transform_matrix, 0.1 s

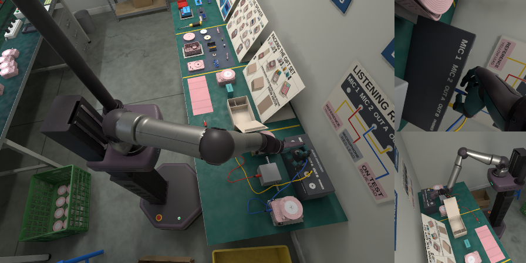R 758 -21 138, 63 -67 -39, 72 69 -4, 10, tips 17 29 107, 17 65 108, 6 44 74, -10 40 65, -22 40 59. Base. Camera 402 -338 997, -12 49 -87, 99 4 -11
matrix: -0.295 0.720 0.628 0.758 0.257 0.693 -0.674 -0.021 -0.921 -0.037 -0.389 0.138; gripper: 0.010; thumb: 0.017 0.029 0.107; index: 0.017 0.065 0.108; middle: 0.006 0.044 0.074; ring: -0.010 0.040 0.065; little: -0.022 0.040 0.059
base: 0.000 0.000 0.000

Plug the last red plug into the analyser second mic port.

matrix: -0.296 0.717 0.631 0.757 0.255 0.696 -0.671 -0.021 -0.920 -0.038 -0.389 0.138; middle: 0.006 0.044 0.073; little: -0.021 0.039 0.060
